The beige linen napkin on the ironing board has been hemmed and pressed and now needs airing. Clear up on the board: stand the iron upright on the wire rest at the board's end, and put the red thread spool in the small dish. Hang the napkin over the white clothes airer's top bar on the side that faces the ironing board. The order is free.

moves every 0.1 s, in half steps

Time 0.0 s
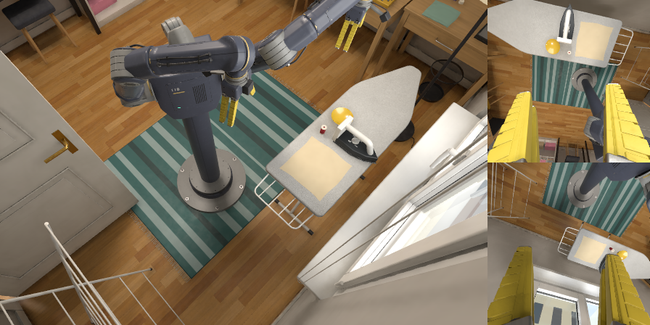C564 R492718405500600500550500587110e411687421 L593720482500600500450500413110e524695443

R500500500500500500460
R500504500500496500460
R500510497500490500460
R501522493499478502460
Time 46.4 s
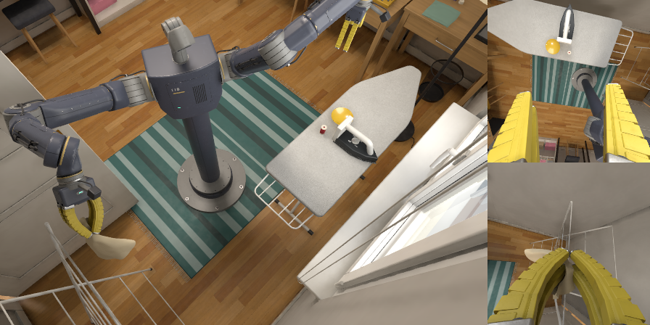C564 R389723305515567428437450441000e319721396 L593720482500600500450500413110e525695443

hold
hold
hold
hold
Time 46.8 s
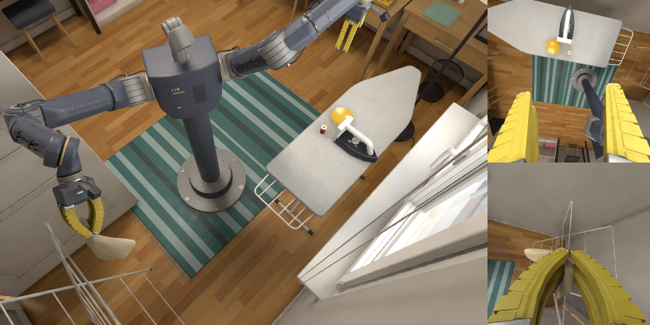C564 R389723305515567428437450441000e319721396 L593719482500600500450500413110e525695443

hold
hold
hold
hold
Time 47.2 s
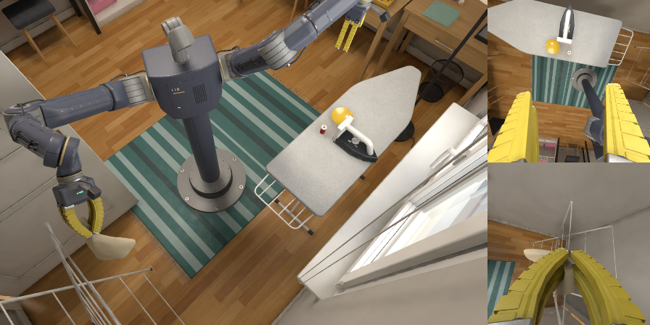C564 R389723305515567428437450441000e319721396 L593719482500600500450500413110e525695443

hold
hold
hold
hold
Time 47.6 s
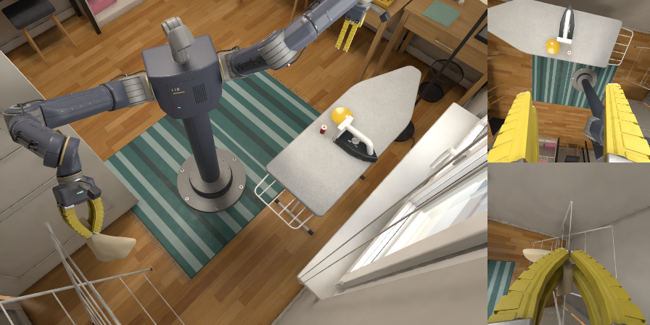C564 R389723305515567428437450441000e319721396 L593720482500600500450500413110e525695443

hold
hold
hold
hold
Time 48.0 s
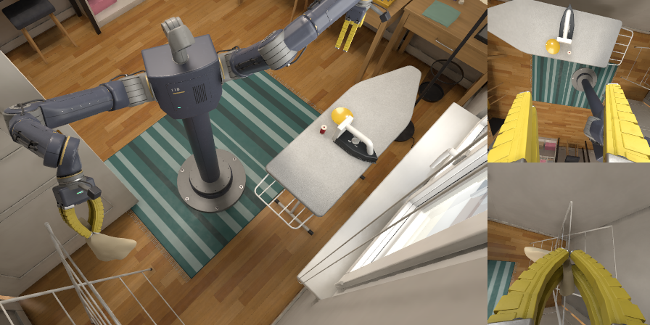C564 R389723305515567428437450441000e319721396 L593720482500600500450500413110e525695443

hold
hold
hold
hold
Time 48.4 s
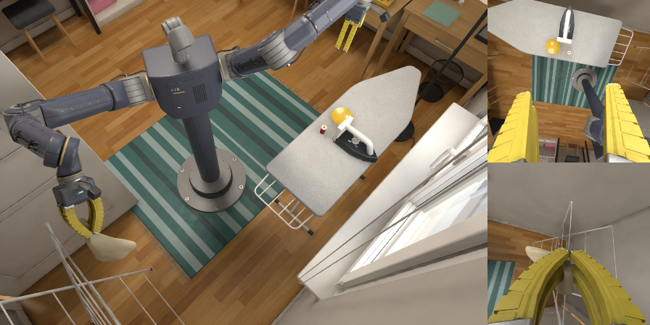C564 R389723305515567428437450441000e319721396 L593720482500600500450500413110e525695443

hold
hold
hold
hold
